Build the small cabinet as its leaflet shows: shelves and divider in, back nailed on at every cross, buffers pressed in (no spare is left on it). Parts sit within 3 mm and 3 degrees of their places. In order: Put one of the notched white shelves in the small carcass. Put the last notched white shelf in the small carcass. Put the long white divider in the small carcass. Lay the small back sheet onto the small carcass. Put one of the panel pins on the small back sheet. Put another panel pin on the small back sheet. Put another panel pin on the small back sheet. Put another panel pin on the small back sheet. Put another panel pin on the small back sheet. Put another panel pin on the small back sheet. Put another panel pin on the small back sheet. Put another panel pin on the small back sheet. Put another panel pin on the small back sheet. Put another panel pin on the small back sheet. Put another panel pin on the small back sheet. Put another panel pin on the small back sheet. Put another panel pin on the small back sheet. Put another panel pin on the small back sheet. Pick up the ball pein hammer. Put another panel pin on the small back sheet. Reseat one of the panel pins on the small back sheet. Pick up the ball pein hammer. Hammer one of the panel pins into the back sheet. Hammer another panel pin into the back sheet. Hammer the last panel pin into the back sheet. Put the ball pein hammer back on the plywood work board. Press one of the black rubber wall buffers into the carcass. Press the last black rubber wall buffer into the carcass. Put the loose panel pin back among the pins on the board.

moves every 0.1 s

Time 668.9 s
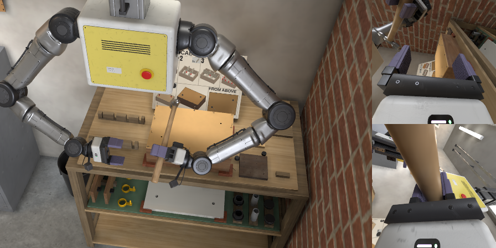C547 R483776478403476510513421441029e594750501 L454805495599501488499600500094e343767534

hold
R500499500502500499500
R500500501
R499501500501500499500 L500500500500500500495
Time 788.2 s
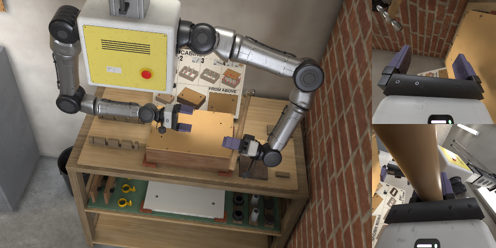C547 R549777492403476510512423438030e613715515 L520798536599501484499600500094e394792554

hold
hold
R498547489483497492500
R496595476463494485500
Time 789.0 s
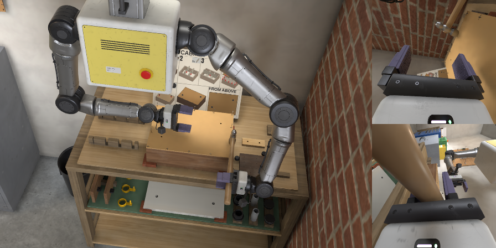C547 R546819479401503512496401491032e598743501 L520798536599501483499600499094e394792554

R509393495539500513500
R510385532542504516500
R506403554537505514500
R502442539523504510500
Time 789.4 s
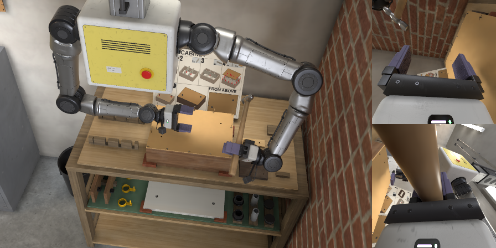C547 R549777490403478510512420441030e612717513 L521798536599501484499600500094e394791554

R500478513
hold
hold
R498546490483496492500
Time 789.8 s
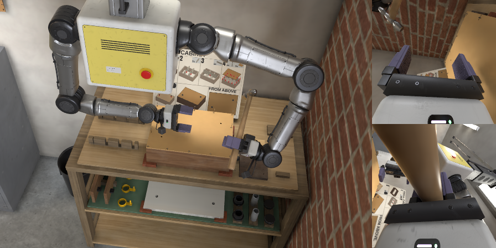C547 R549776491404475512513420441030e613714515 L520798535599501483499600499094e394791554

R496594479463493485500
R491620473451495482500
R492617475454498481500
R499549475484499490500
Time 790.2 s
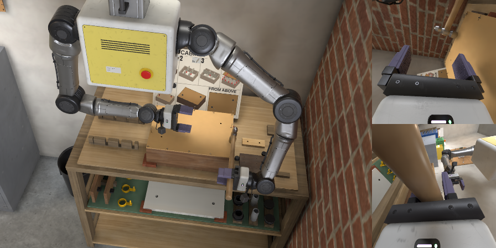C547 R546821481401504512496400500038e600740503 L520798535599501483499600499094e394791554

R506455473521499503500
R511394495540501513500
R511383535545504516500
R507404557538505514500
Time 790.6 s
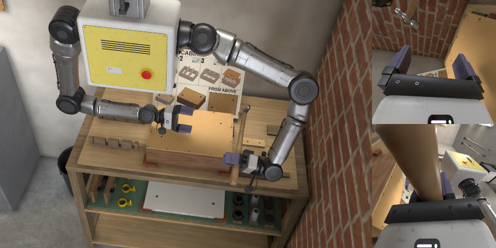C547 R549789481402485512508410456030e609722508 L521798535599501483499600499094e394791554

R503446540522504509500
R501481512
hold
hold
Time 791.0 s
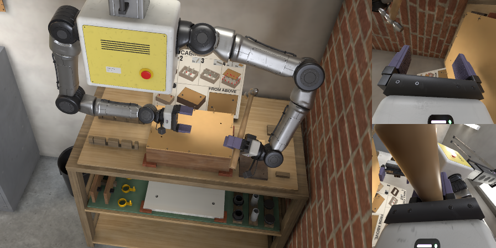C547 R550775491404475512513420441030e613714515 L520798535599501483499600499094e394791554

R496549487484496492500
R492598471464493485500
R487624466452495482500
R489619474455498481500
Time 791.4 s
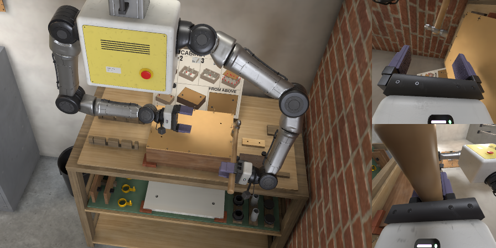C547 R547806482401493512504401484030e604733504 L520798535599501483499600499094e394791554

R498550479484500490500
R506455477521500503500
R511396495540500513500
R511387532544504516500
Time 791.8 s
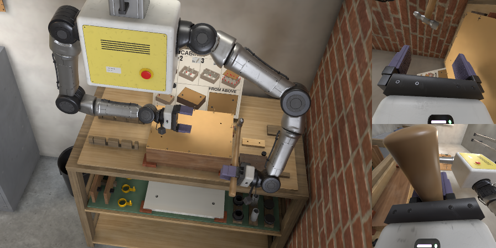C547 R548795477401489511506407464030e604731502 L521798534599501483499600499094e394791554

R507406557538506514500
R502444541523504509500
R500479514
hold
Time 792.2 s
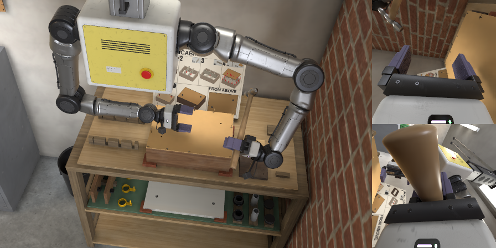C547 R550776490404475511513420441030e613714514 L520798535599501483499600499094e394791554

hold
R498546488483496492500
R495594473463493485500
R490621467451495482500e463576463
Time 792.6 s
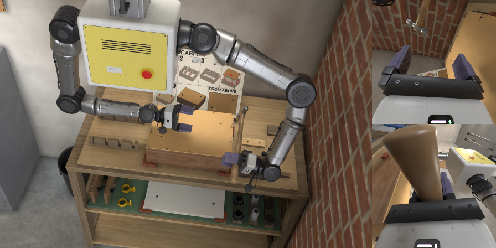C547 R548800483401490512507403475030e608725507 L521798535599501483499600499094e394791554

R489618473454498481500
R497550478484500490500
R505454475520500504500
R511395494539500513500
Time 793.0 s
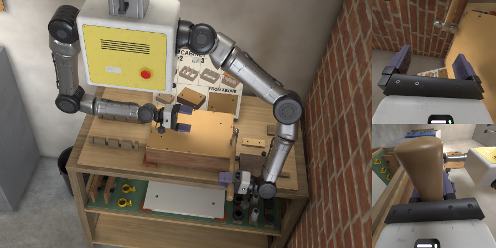C547 R547807474401495512502402480032e600738500 L520798536599501483499600499094e394791554

R510389533542503515500
R506407560538505513500
R502444544524504509500
R501476516
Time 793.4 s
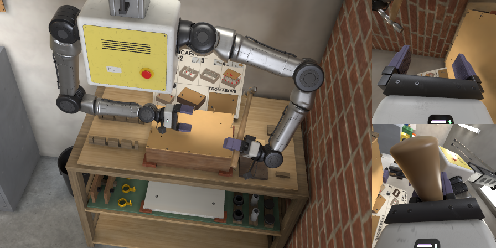C547 R549776490403477510513420441030e613714514 L521798536599501484499600500094e394792554

hold
hold
R496547488483496492500
R492594474463494485500
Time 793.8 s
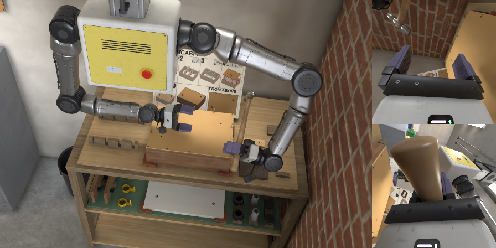C547 R549788487402483511511410458030e612717512 L521798536599501484499600500094e394791554

R488619468452496483500
R490616473455498481500
R498555477482499489500
R505461474518499503500
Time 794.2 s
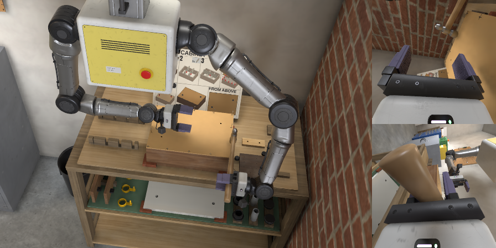C547 R545819477401503512497400496034e597743499 L520798536599501483499600500094e394792554

R510396489538500513500
R510385528543504515500
R507401558541506514500
R503440546526504510500
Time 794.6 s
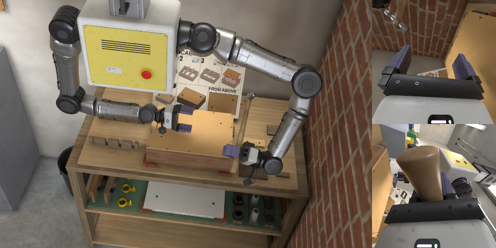C547 R549778488403478511512418444030e611717511 L521798536599501484499600500094e394792554

R501477517
hold
R499499499
R500500499
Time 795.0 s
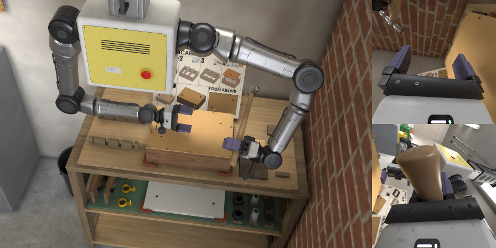C547 R549775489404475511514419443030e613714514 L520798535599501483499600499094e394792554

R497505489
R495510480
R495508484
R498513493497499497500
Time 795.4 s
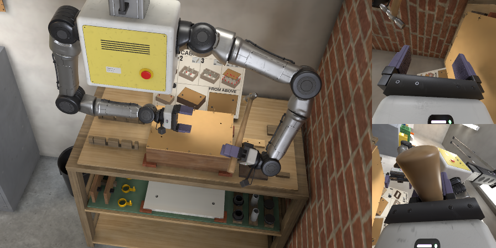C547 R547779483404475512514419443030e611718510 L520798535599501483499600499094e394792554

R499546493480496491500
R496585487463494484500
R492611482452495481500
R493599482458498482500
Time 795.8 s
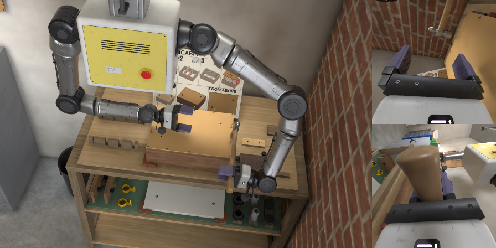C547 R545814478401499512501400498032e603734501 L520798535599501483499600499094e394792554

R501518483497500495500
R513442487529498507500
R526438510541491508500
R532475541541486501500
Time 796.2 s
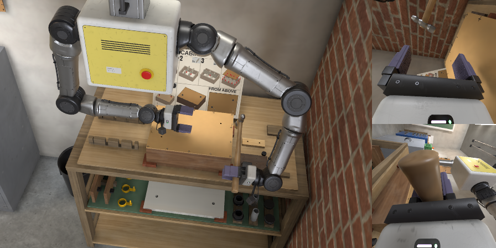C547 R550802475400494507504405468030e604730502 L521798535599501483499600499094e394791554

R533502561540484497500
R531505557536485496500
R521503532522491497500
hold
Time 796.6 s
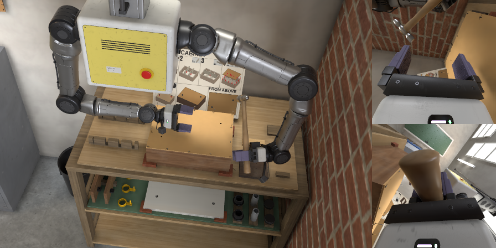C547 R562803496401501485510428431031e611723514 L520798535599501484499600499094e394792554

R499500500
hold
R501502500498500499500
R501513497479500496500
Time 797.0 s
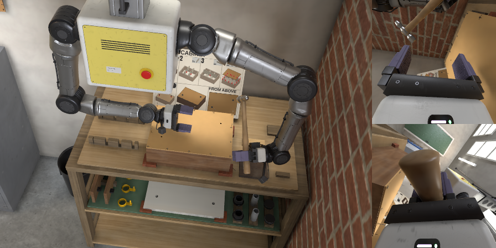C547 R562804496401501485509425435031e611723514 L520798535599501483499600499094e394792554

R500525494459500493500
R500533495447500492500
R502528497455500493500
R504503498497500499500
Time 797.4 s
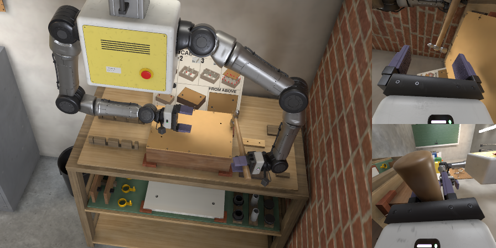C547 R562815494401500485502400491034e606735511 L520798535599501483499600499094e394792554

R503474498534500504500
R497447504551499507500
R493435510551499507500
R494454510532500505500
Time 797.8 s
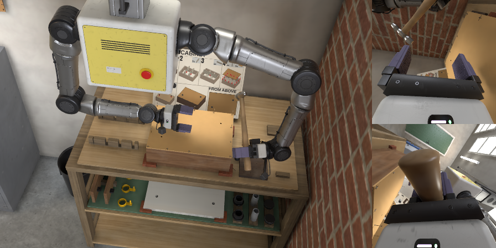C547 R560795496401502484509427433031e612718516 L521798535599501483499600499094e394792554

hold
hold
R499499499502500500500
hold
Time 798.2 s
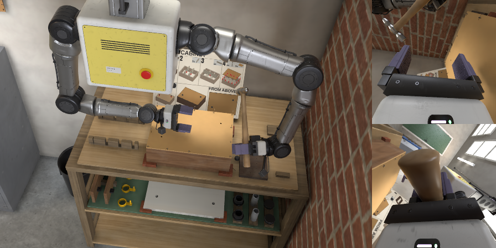C547 R560794496401501485510428431031e614714518 L520798535599501483499600499094e394792554

hold
R503525498481500497500
R505552496459500493500
R504569495444500491500
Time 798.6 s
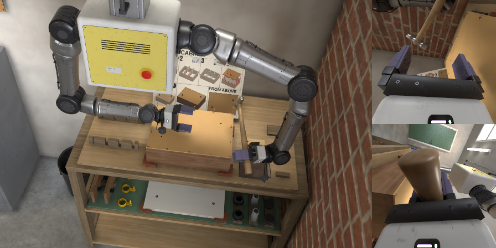C547 R562807496401500485505406466031e611723514 L520798535599501483499600499094e394792554

R504561494452500492500
R505516495491500497500
R506461495528500504500
R502407504544503518500
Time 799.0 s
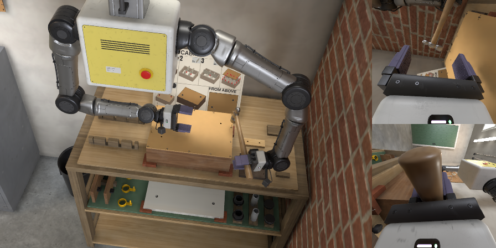C547 R563807494401499485507406466031e607730511 L520798535599501483499600499094e394792554

R495378516544505531500
R494407517528504526500
R497459509511503512500
hold
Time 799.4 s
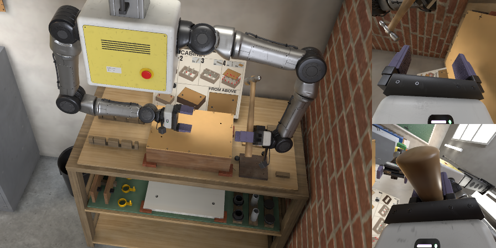C547 R561777498404476486527427438030e615709521 L520798535599501483499600499094e394792554

R499498498502500501500
hold
R501499501
R500505500500500498500
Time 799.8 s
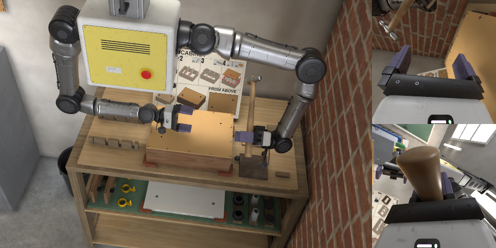C547 R561777498404475486528427438030e615709521 L520798535599501483499600499094e394792554

R502543498486497489500
R504589495470494477500
R502618492460495470500
R500622490460498469500e465581480
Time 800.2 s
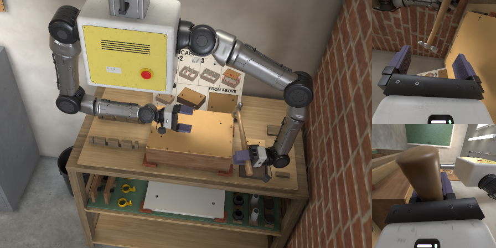C547 R563806496401494485510404474030e609728512 L520798535599501483499600499094e394792554

R503551490487500486500
R507451490521500510500
R506387501539501525500
R497376518545505530500
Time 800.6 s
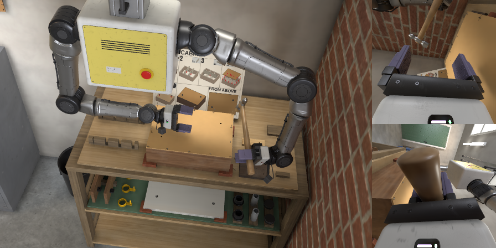C547 R564794494402488485517412456031e610724513 L521798535599501483499600499094e394792554

R490411522534506523500
R492458513517503512500
R498490502504501504500
hold
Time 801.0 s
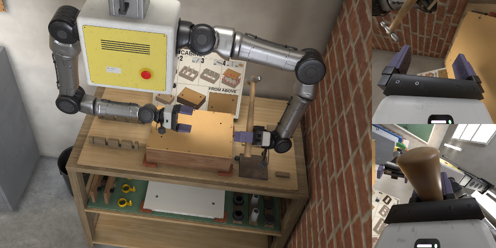C547 R561778499404475486528427438030e615710521 L520798535599501483499600499094e394792554

R501501500
R502533497491497491500
R504579491474494479500
R503612488461495472500
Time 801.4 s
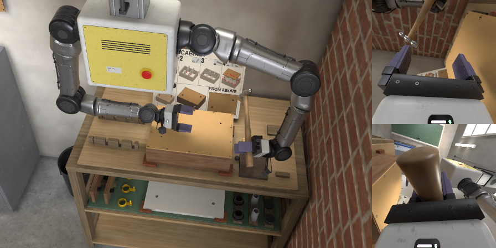C547 R563798497402488485516409462030e612719516 L521798535599501483499600499094e394792554

R500620489459498469500
R501575491477500480500
R506479491514500503500
R508402498533500522500
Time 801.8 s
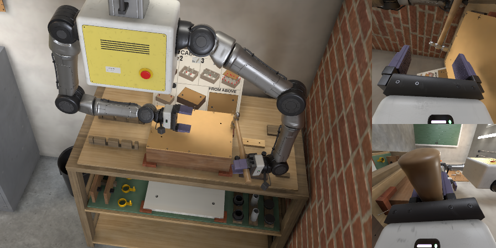C547 R563812493401498486506404473032e605736509 L520798535599501483499600499094e394792554

R502374516542503529500
R494397527537506526500
R492445519520504515500
R496482506
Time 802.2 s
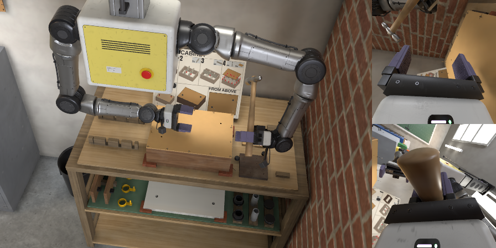C547 R562778500404477486527427437030e615710521 L520798536599501484499600499094e394792554

hold
R501499500503500500500
hold
hold
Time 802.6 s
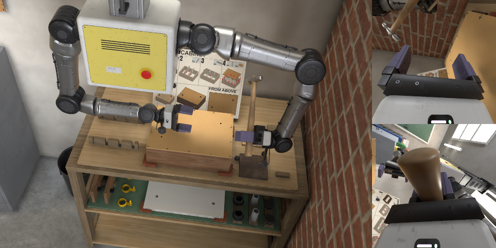C547 R562778500404476486528427437030e615710521 L520798535599501483499600499094e394792554

R501546494485497488500
R503593490467494476500
R501619487458496470500
R500617488462498470500
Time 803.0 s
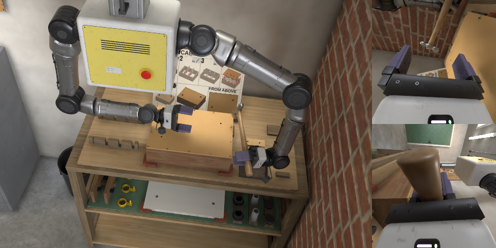C547 R563814496401498486505402482030e608730511 L520798535599501483499600499094e394792554

R504554489486500485500
R508458488519500508500
R506391499538501524500
R497375520545504530500
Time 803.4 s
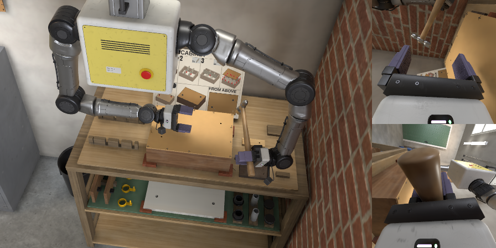C547 R564796494402488486517411457030e609726511 L521798535599501483499600499094e394792554

R490407528536505524500
R492454517518503513500
hold
hold
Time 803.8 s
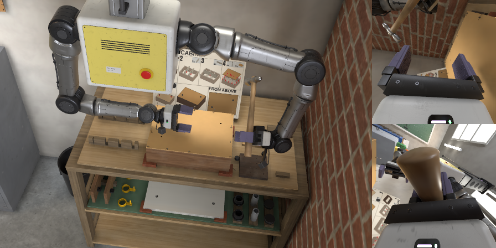C547 R562779500404476485528427437030e615711520 L520798535599501483499600499094e394792554

R500507499500500498500
R501546494486497487500
R502590486469494477500
R501614483460496471500
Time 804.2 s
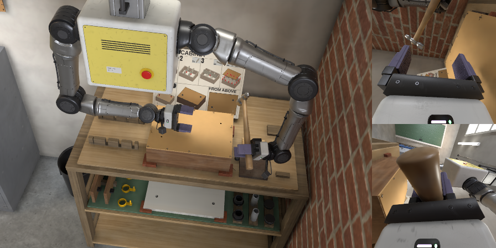C547 R563803496402490486514407467030e611722513 L521798535599501483499600499094e394792554

R501616485462499470500
R504554488486499484500
R507460488517499507500
R506394498536500523500
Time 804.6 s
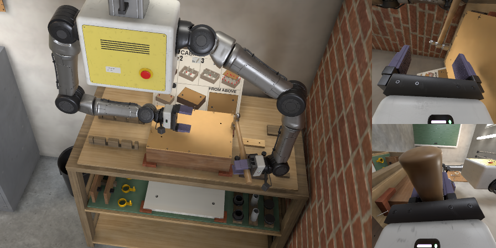C547 R563810491401497485507404471032e604735508 L520798535599501483499600499094e394791554

R498376519544504530500
R491403529536505525500
R492450519519503514500
R497485505
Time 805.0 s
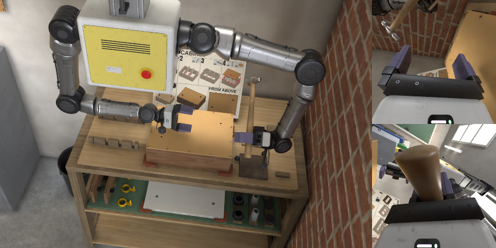C547 R561779499404477485528428436030e615711520 L520798536599501484499600499094e394792554

hold
hold
R502546496485497488500
R503592490468494476500
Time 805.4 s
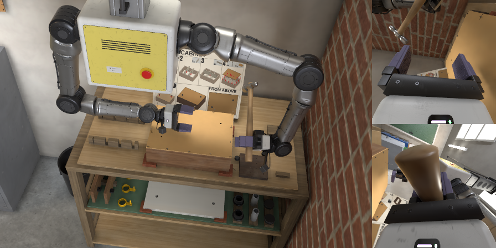C547 R562785499403480485525421444030e613714517 L521798536599501484499600499094e394791554

R501617485458496470500e471578468
R501616486462498469500
R506554489486500485500
R509457488520500508500
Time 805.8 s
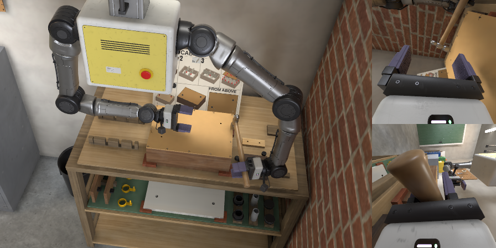C547 R563821493401503486499401484032e602741508 L520798535599501483499600499094e394792554

R506391500538501524500
R496376521545504530500
R489409529535505524500
R491456518518503513500
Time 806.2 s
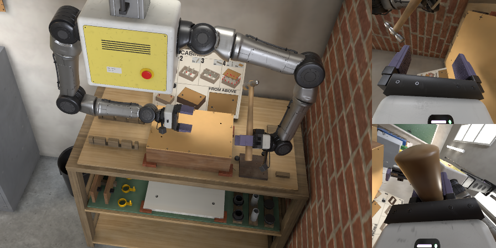C547 R561780499404477485527427437030e614713519 L521798536599501484499600500094e394792554

R497488504
R500499499
hold
hold
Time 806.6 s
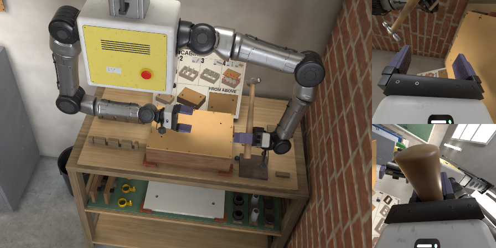C547 R561780499404475486528427437030e614712520 L520798535599501483499600499094e394792554

hold
hold
R500500500
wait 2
R500507499500500497500
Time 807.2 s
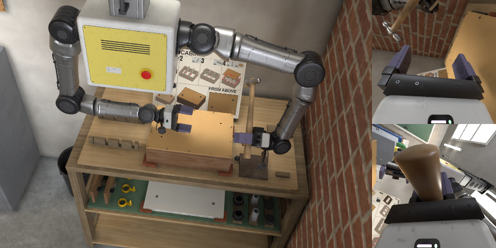C547 R561780499404475485528427437030e614712519 L520798535599501483499600499094e394792554

R503547495485497487500
R506591490469494477500
R504614488460496472500
R501615488461499470500
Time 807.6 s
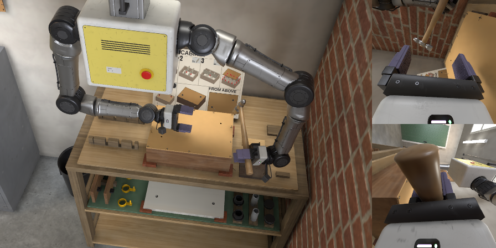C547 R563804497402490485514407467030e607732510 L521798535599501483499600499094e394792554

R503552489486500485500
R507457486519500508500
R506392498537501524500
R497376521543504529500
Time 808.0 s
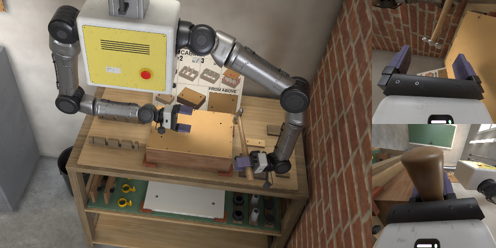C547 R564804492401493485512408463031e608727510 L520798535599501483499600499094e394792554

R490404532535505524500
R492450520518503513500
hold
hold
